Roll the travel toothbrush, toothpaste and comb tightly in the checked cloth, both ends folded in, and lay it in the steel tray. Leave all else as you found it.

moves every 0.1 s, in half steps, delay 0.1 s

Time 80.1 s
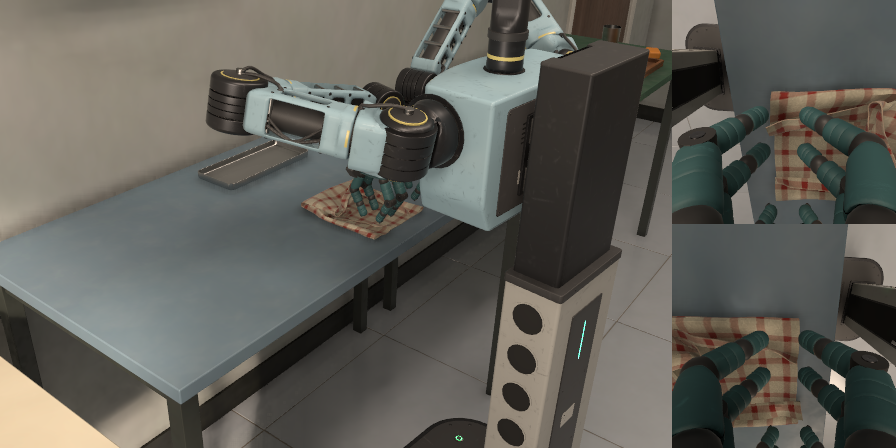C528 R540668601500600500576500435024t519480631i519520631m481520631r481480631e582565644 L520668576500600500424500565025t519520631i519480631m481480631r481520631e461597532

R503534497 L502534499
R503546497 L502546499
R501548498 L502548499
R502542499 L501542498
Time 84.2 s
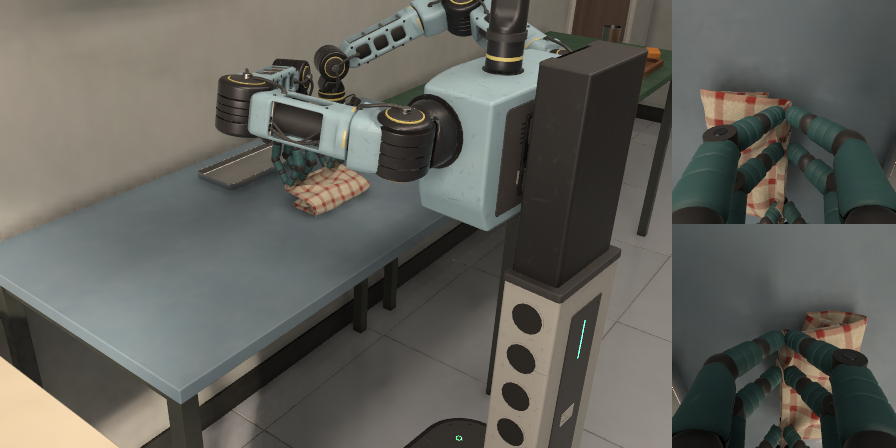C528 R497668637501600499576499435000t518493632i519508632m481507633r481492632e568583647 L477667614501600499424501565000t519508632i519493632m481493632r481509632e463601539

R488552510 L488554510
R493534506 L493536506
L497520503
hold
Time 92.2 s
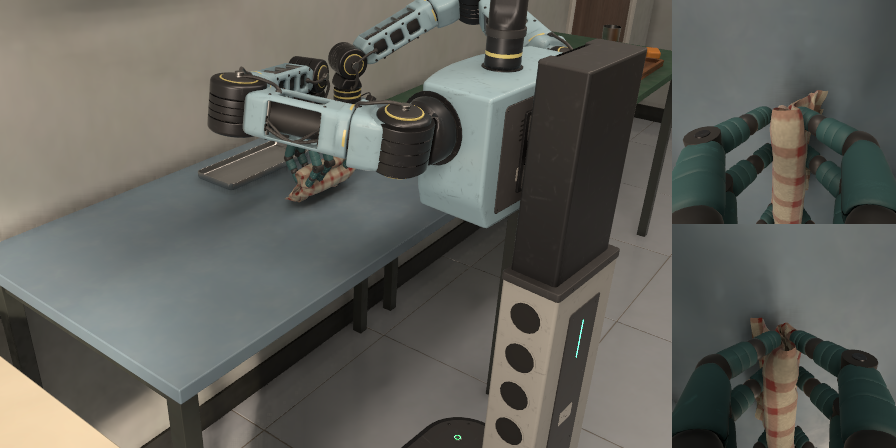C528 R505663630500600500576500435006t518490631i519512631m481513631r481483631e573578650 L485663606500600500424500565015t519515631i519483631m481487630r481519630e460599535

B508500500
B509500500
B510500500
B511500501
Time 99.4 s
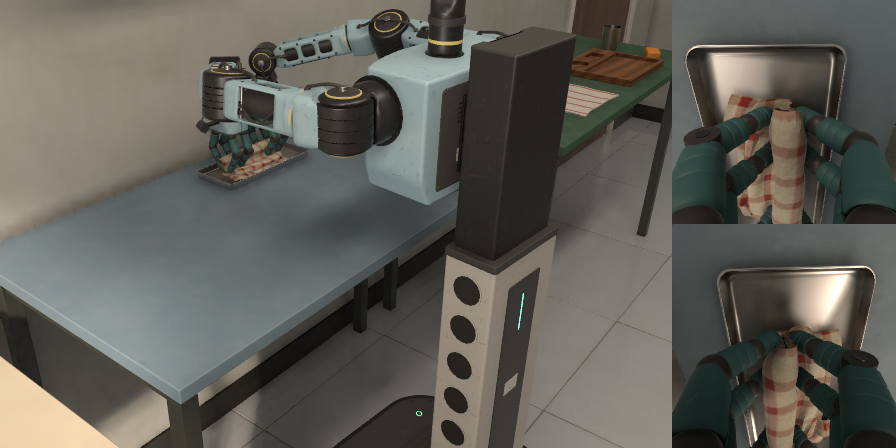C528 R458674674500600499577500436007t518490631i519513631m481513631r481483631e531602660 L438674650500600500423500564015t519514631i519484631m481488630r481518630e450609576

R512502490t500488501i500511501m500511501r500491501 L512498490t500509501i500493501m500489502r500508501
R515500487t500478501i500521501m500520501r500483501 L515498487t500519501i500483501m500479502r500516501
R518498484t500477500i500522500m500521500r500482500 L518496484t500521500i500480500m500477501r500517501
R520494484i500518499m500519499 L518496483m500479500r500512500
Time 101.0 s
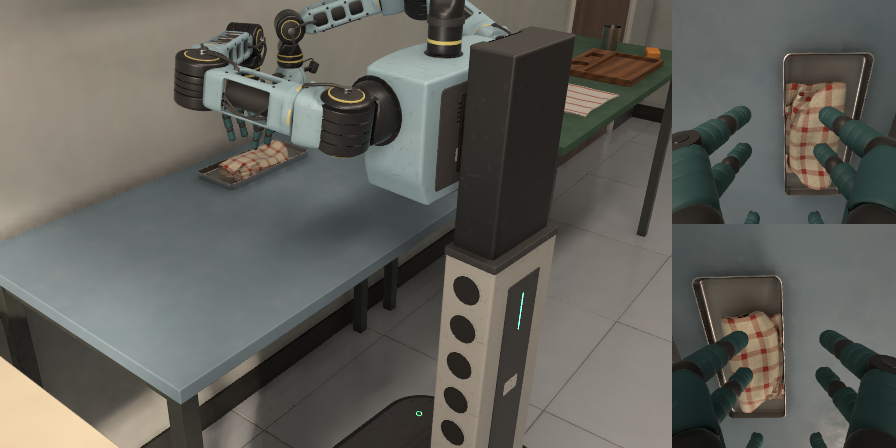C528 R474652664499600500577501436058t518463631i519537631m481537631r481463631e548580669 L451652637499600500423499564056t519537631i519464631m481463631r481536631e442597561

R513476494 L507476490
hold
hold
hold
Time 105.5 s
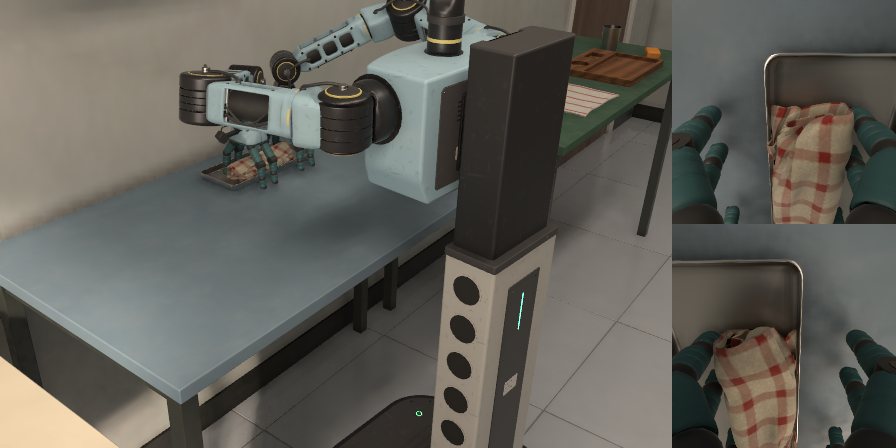C528 R470676663500600500577500436104t518439631i519560631m481560631r481440631e541592668 L450676639500600500423500564104t519560631i519440631m481440631r481560631e442606564

R495460504 L495460505
R497444503 L497444503
R503430503 L498428499
R511412501r500499500 L503412489
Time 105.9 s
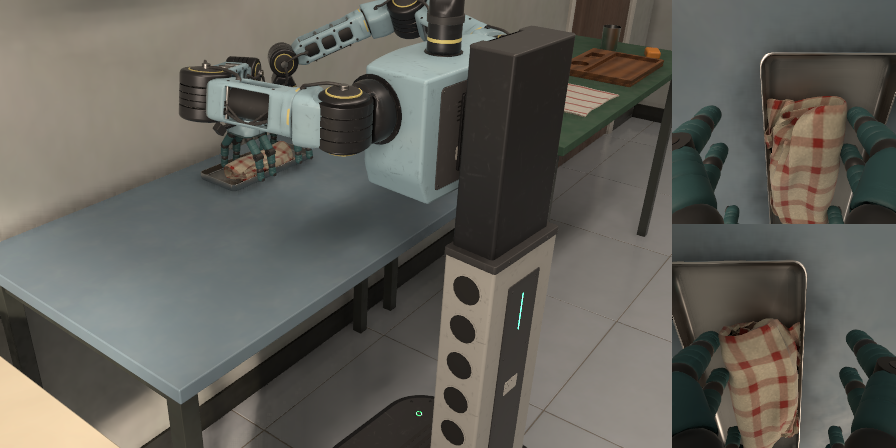C528 R469670663500600500577500436104t518439631i519560631m481560631r481441631e542590668 L449671640500600500423500564104t519560631i519440631m481440631r481560631e443604564

R518400497 L506400484
R522404496e526450497 L507404479
R522420496 L507420481
R515448496 L506448486
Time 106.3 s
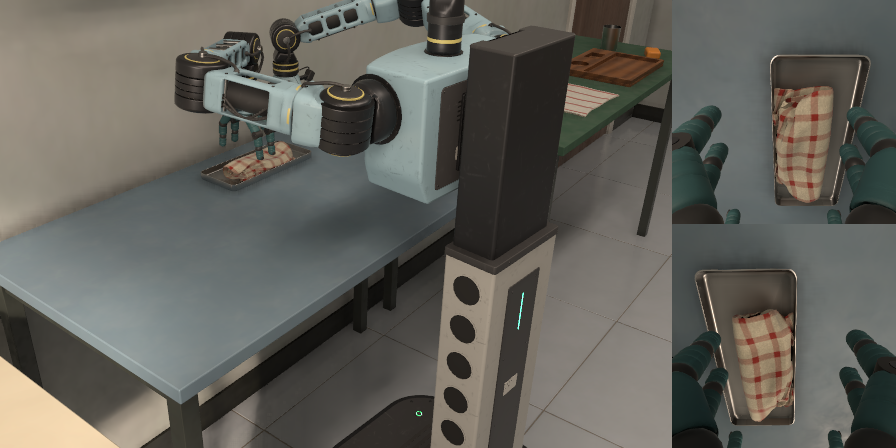C528 R471656664499600500577500436104t518439631i519560631m481560631r481440631e546582669 L449656638500600500423500564104t519560631i519440631m481440631r481560631e442598561

hold
R504490499
hold
hold
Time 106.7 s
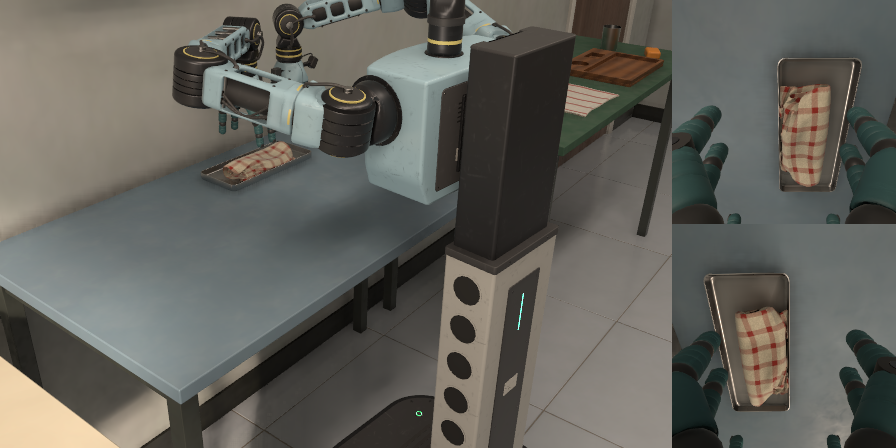C528 R472650663500600500577500436104t518439631i519560631m481560631r481439631e548579668 L450650636500600500423500564104t519560631i519440631m481440631r481560631e441596560

hold
hold
hold
hold
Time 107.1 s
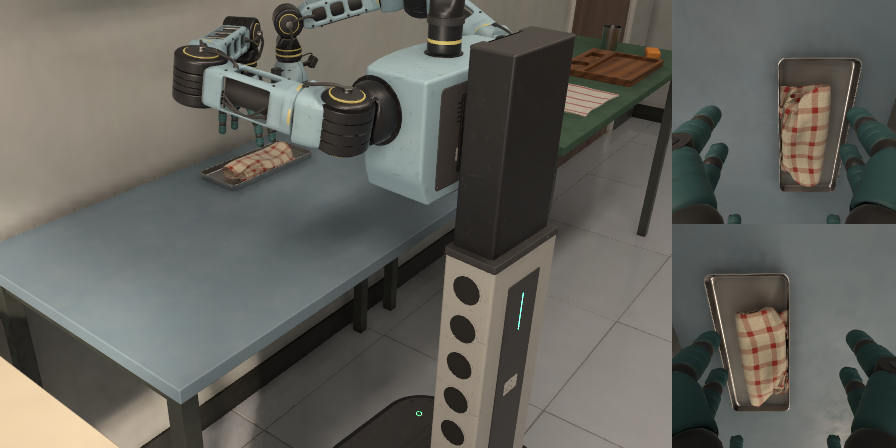C528 R472650663500600500577500436104t518439631i519560631m481560631r481439631e548579668 L450650636500600500423500564104t519560631i519440631m481440631r481560631e442595560

hold
hold
hold
hold
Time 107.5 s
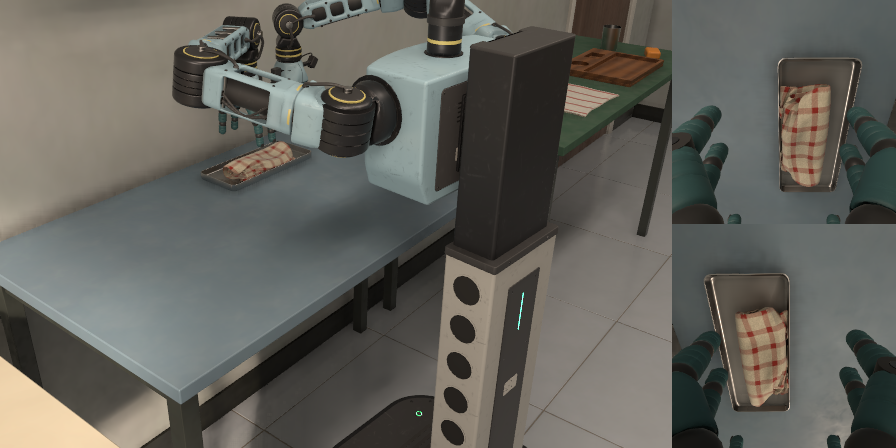C528 R472650663500600500577500436104t518439631i519560631m481560631r481439631e548579668 L450650636500600500423500564104t519560631i519440631m481440631r481560631e442595560

done
